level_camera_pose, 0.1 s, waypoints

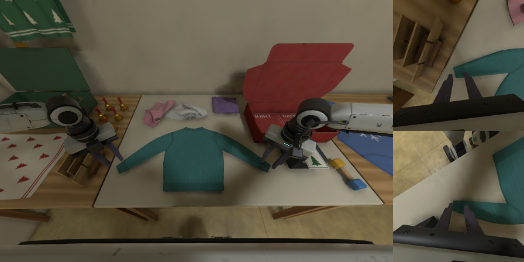R 288 479 241, 1 100 0, -80 1 61, 35. L -330 477 248, 0 100 0, 81 1 59, 35. Base. Head 0 50. Camera 547, 0 77 64, 100 0 0
R572620310501600500420501561035 L418619312500600500581501559035 B500500500 E500500

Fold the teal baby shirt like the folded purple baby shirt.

R571622311500600500421500561035 L418621313500600500580500560035
